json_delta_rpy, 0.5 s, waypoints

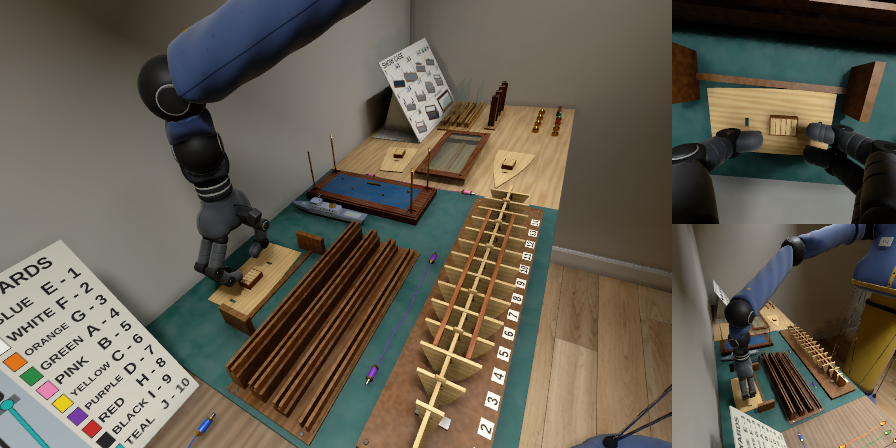R 974 -51 51, 0 0 -100, 17 99 0, 48, tips 0 -36 159, 15 35 160, -15 34 160. Base. Camera 571 337 509, 34 -73 -59, -93 -34 -12

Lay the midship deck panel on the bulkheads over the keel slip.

{"arm": {"position": {"x": -1.4, "y": 0.3, "z": -44.2}, "thumb": {"thumb_x": 0.0, "thumb_y": 0.1, "thumb_z": 0.0}, "index": {"index_x": 0.0, "index_y": 0.1, "index_z": -0.1}, "middle": {"middle_x": 0.0, "middle_y": 0.7, "middle_z": -0.2}}}
